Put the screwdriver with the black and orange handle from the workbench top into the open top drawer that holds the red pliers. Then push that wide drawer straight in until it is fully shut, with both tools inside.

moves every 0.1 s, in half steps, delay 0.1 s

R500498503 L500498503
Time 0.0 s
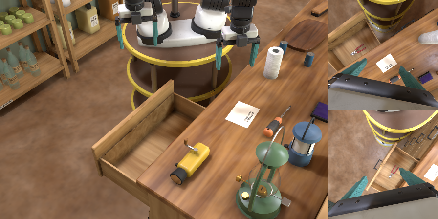C544 R471675518500600500599500513110e461585603 L557688501500600500599500513110e565592585

L506500499500502500500
L513500492500506500494
L524500480500512500500
L537502470500518500488
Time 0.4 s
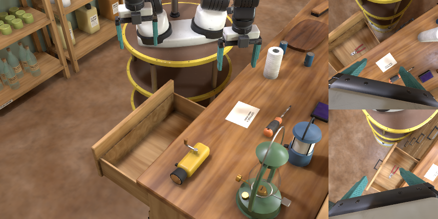C544 R471675518500600500599500513110e461585603 L559688500500600500600500510110e565593584

L547508462500524500500
L555510456498528499484
L557514452498530499500
L557518452500532500494
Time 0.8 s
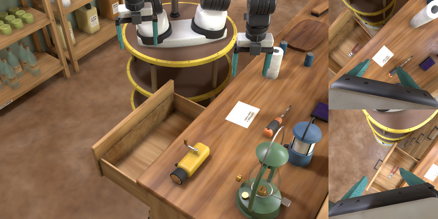C544 R471675518500600500599500513110e461585603 L570690490500600500600500490093e568597577

L557526452500532500500
L557532455497530500495
L552538459497530500500
L547546462498530499494
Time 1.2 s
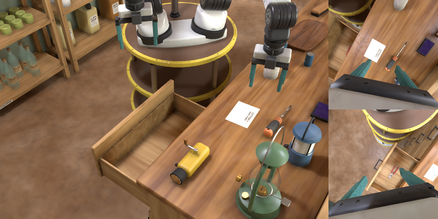C544 R471675518500600500599500513110e461585604 L582696479499600500594501467082e574606566

L541554468498530499500
L534562473498530499496
L526562482498528499500
L514560488500524500500
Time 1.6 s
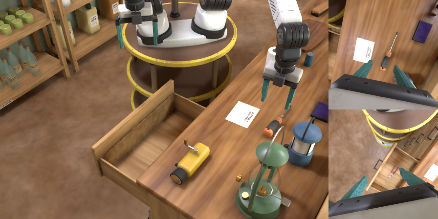C544 R471675518500600500599500513110e461585604 L591709472500600500584500446072e579615557

L507548493500516500500
L502532497
L502516501
L502506501498500499503
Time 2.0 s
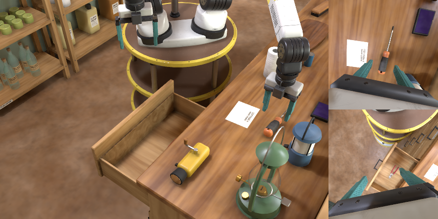C544 R471675518500600500599500513110e461585604 L592718470500600501578501438072e582621553

hold
hold
hold
L498498503499500502495
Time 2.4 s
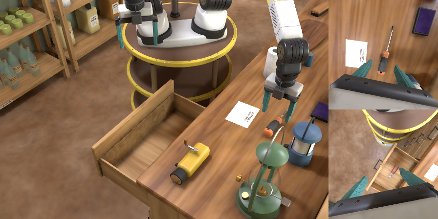C544 R471675518500600500599500513110e461585604 L592719470500600500578500438075e582621553

hold
L500498503
L500498503500500500505
hold
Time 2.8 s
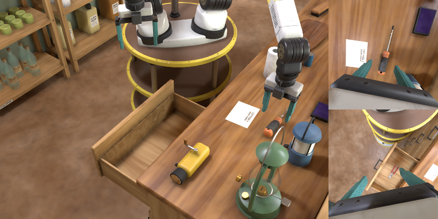C544 R471675518500600500599500513110e461585604 L592719470499600500578500438071e582621553

L499498502
hold
hold
L498496503
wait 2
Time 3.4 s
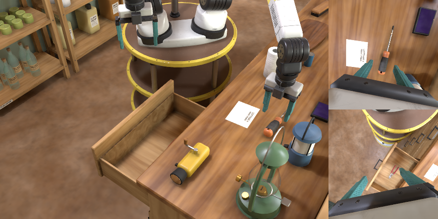C544 R471675518500600500599500513110e461585604 L592719470499600500578500438070e582621553

hold
L500504500500500500503
L500512500500500500495
L500522497
L499530494498500499491
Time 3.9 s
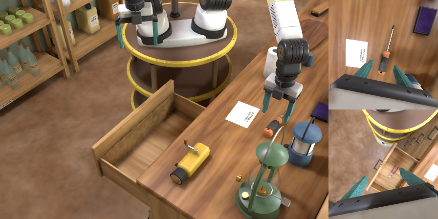C544 R471675518500600500599500513110e461585604 L592720470499600500578500438070e582622553

L499536494
L498540496500500500484
L500538497
L499534502
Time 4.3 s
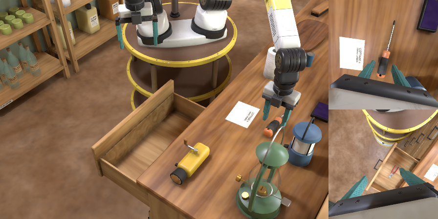C544 R471675518500600500599500513110e461585604 L592728468500600500578500438057e582626550

L500524503
L500516503
hold
L499500502500500500503
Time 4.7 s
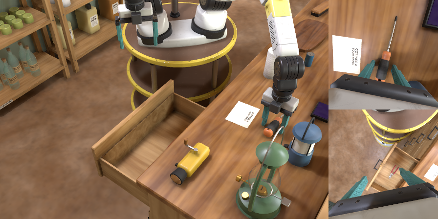C544 R471675518500600500599500513110e461585604 L592734468500600500578500438057e583628548

L499498502500500500460
L499498502500500500460
L499498502500500500460
hold
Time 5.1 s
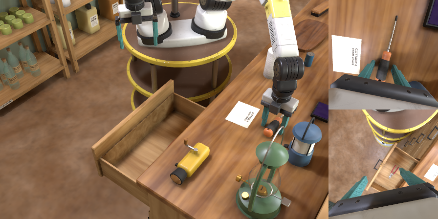C544 R471675518500600500599500513110e461585604 L592734468500600500578500438060e583628548

L500498503500500500460
L500498503500500500467
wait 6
L500498503
hold
hold
hold
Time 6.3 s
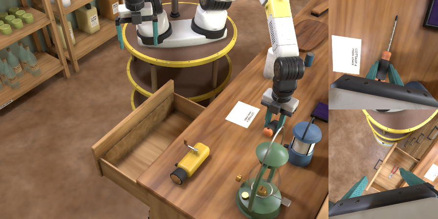C544 R471675518500600500599500513110e461585604 L592734468500600500578500438033e583628548

R496502502498498499500 L500492503
R493506503497498498500 L500484503
R486512502495496496500 L498472503
R480518503492494497500 L495462504
R475524507491492496500 L486450505
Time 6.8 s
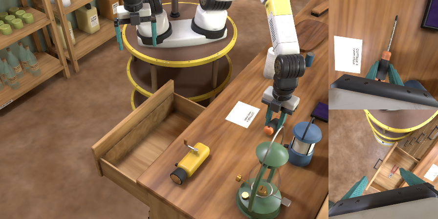C544 R469677518502600498599498516110e460585606 L592730468500600500578500438033e582626550

R469530509487490493487 L476442510
R467536508486488492500 L462438515
R467542508486486492475 L450438518
R466548505484486491500 L437448519
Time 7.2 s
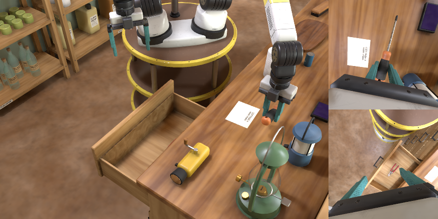C544 R464683520507599490597496523110e459584609 L587719470500600500578500438033e580620553

R468550504484486491468 L427456516
R469552505484484491500 L419464516
R474554506483484490487 L415468515500498500500
R476556502483486490500 L415474512
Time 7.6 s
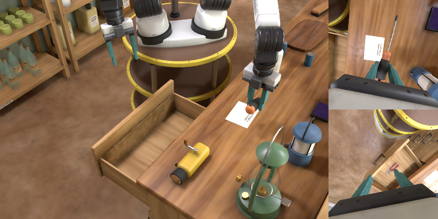C544 R457695520515597480594492535073e457585610 L571710473500600500578500438033e572613558

R480556500484486491488 L417482509
R481556499483484493500 L416488506
R482556501483484493487 L415490505
R483556503484484491500 L412494505
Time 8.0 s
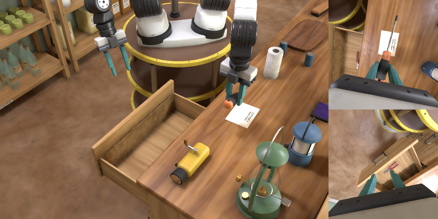C544 R452707520525592471588491546048e456586603 L552706475500600500579500439033e564610559

R484556501483484490488 L412498505
R487556501481484491500 L413500501
R491558499481484491487 L412502498
R495558496481486491500 L414502497
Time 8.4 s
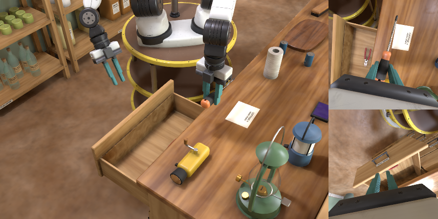C544 R448720520535586463582491557022e451590589 L533705476500600500579500439033e555610557

R499558494483486493491 L414502497
R502558494484484491500 L415504498
R504556495483484490500 L416508496
R506554495484486491500 L416512496
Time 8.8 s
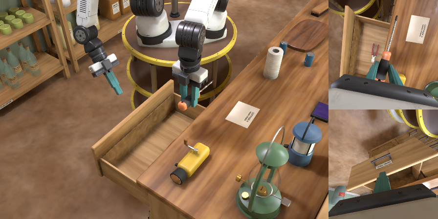C544 R447734518545578458574493567000e440600573 L513706475500600500579500439033e545614554

R507552493485486494500 L418518494
R512548494485486494500 L418524490
R512542494487488493500 L421530490
R514532495490492493500e453548486 L428532490
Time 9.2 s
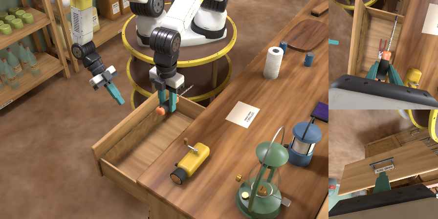C544 R449746517555570455566497575000e429613562 L494711473500600500579500439033e534621549

R512524497494494495500e423538528 L434532489
R508516499494496498500e418532549 L441538489
R504508498496498499500e440526538 L445550490
R504504498498498499500 L452564488499498502500
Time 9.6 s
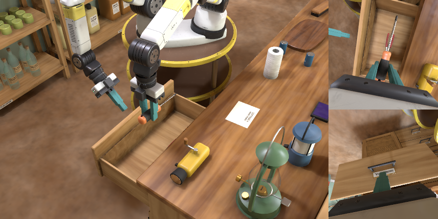C544 R451752515560565454562499579000e415622565 L479719470500600500579500438033e523633545

L459570488
L470574490
L477580494
L487584498
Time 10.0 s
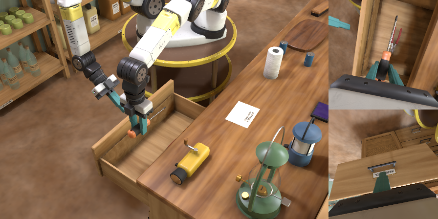C544 R451753515561565454561499579000e412623568 L470734467500600500579500439033e515647541

L493582500
L499574502
L502568501
L502558501
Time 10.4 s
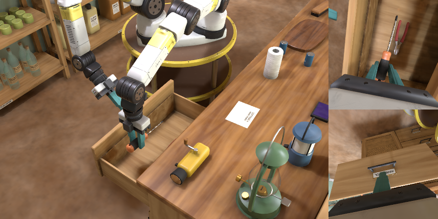C544 R451753515561565454561499579000e412623568 L467753466500600500579500439033e512658538

L503548502
L503532502
L502518504
L500508503
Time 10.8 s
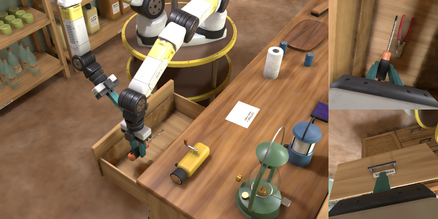C544 R451753515561565454561499579000e412623568 L467764466500600500579500439033e511665537

hold
L502498504
hold
hold
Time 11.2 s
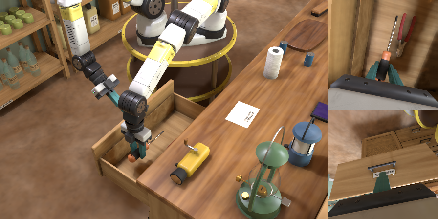C544 R451753515561565454561499579000e412623568 L467765466500600500579500439033e511666537

L502498504501500498500
R502498504e492504504
R504496505
hold
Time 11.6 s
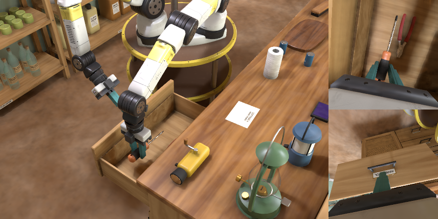C544 R451753515561565454561499579000e411623568 L467766466500600500579500439033e511667537

hold
hold
L502506501
L502516501
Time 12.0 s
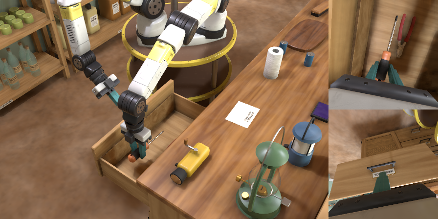C544 R452753515561565454561499579000e411623569 L467766466500600500579500439033e511667537

L503528502
L505538504
L503542502
L502540501
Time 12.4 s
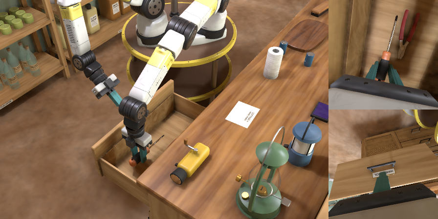C544 R452753515561565454561499579000e411623569 L468773466500600500579500439033e510672537

L502530501
L503520502
L503508502
L502502504
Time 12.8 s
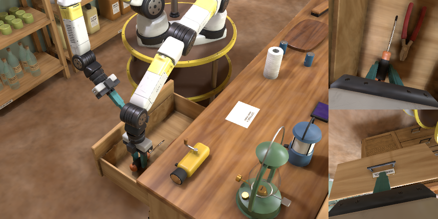C544 R452753515561565454561499579000e411623569 L468780466500600500579500439033e510679536

hold
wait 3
L502496504
L504496505
hold
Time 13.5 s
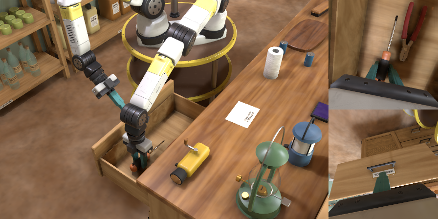C544 R452753515561565454561499579000e411623569 L468780466500600500579500439033e510680536

hold
hold
hold
L502500504
L502502504
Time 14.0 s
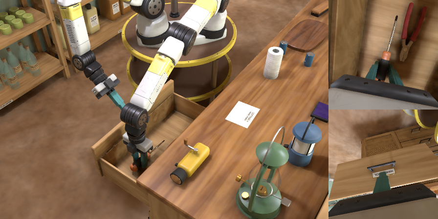C544 R452753515561565454561499579000e411623569 L468780466500600500579500439033e510679536

L503502502
L503502502
L502502504
L502502504
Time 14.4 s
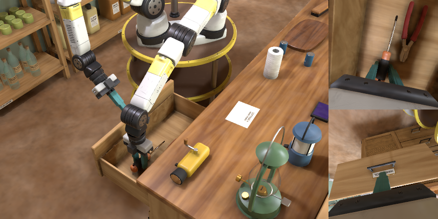C544 R452753515561565454561499579000e411623569 L468781466500600500579500439033e510680536

L500502503
L502502504
L501504506
L502504504
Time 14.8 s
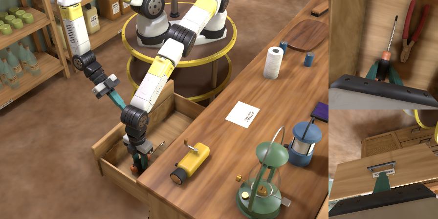C544 R452753515561565454561499579000e411623569 L468782466500600500579500439033e510681536

L502504504
L502502504
L500502503
L502502501
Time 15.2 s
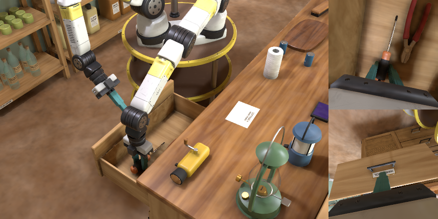C544 R452753515561565454561499579000e411623569 L468783466500600500579500439033e510682537

L502498504
hold
L502498504
hold
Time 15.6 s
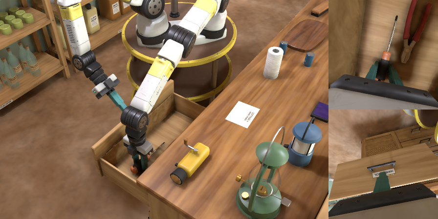C544 R452753515561565454561499579000e411623569 L468783466500600500579500439033e509682537

hold
hold
L502498501499500502521
hold
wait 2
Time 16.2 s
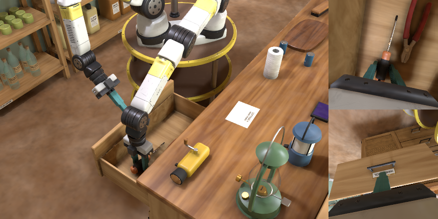C544 R452753515561565454561499579000e411623569 L468783466500600500579500439051e510682536

L502496504
L502488504
L502478504
L502464504
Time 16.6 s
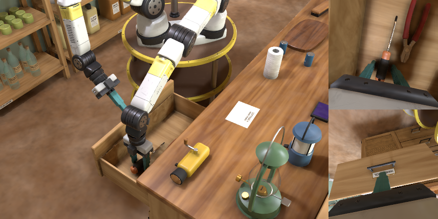C544 R452753515561565454561499579000e411623569 L468782466500600500579500439054e510681536

L502448504
L502432504
L502422504
L502414504
